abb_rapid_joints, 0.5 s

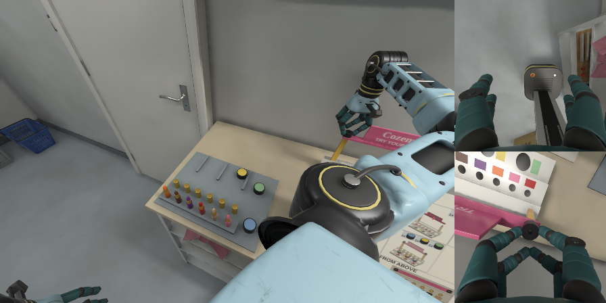R joints 86 123 -83 70 -90 95 92, 101 -742 217, 0 0 -100, 83 56 0, 20, tips 18 -18 130, 19 18 131, -19 5 127, -19 -7 127. L joints 49 47 -68 119 -118 95 -25, 382 149 62, 0 0 -100, 0 -100 0, 112, tips 19 66 131, 19 -66 131, -19 -66 131, -19 66 131. Torso joints 762. Base. Head -50 45. Camera 103 -65 616, 45 -55 -70, -77 -64 0
T_ROB_R: MoveAbsJ [86.3,123.5,-82.5,69.8,-89.5,94.7,92.4], vmax, fine, tool0;
T_ROB_R: g_MoveTo 20.0;
T_ROB_R: Set_thumb [18.3,-17.9,130.5];
T_ROB_R: Set_index [18.6,18.3,131.1];
T_ROB_R: Set_middle [-18.6,4.8,126.8];
T_ROB_R: Set_ring [-18.6,-6.7,127.0];
T_ROB_L: MoveAbsJ [48.5,46.5,-67.5,118.7,-118.4,94.6,-24.6], vmax, fine, tool0;
T_ROB_L: g_MoveTo 111.7;
T_ROB_L: Set_thumb [18.6,66.1,131.0];
T_ROB_L: Set_index [18.6,-66.2,131.0];
T_ROB_L: Set_middle [-18.6,-66.1,131.0];
T_ROB_L: Set_ring [-18.6,66.2,131.0];
Set_torso [762.3];
Set_base [0.0,0.0,0.0];
Set_head [-50.4,44.6];

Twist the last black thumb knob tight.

T_ROB_R: MoveAbsJ [86.0,123.9,-82.3,71.7,-89.2,94.4,79.6], vmax, fine, tool0;
T_ROB_R: g_MoveTo 24.7;
T_ROB_R: Set_thumb [18.3,-21.6,130.7];
T_ROB_R: Set_index [18.6,21.7,131.1];
T_ROB_R: Set_middle [-18.6,8.4,127.2];
T_ROB_R: Set_ring [-18.6,-10.1,127.1];
Set_base [0.1,0.0,0.0];
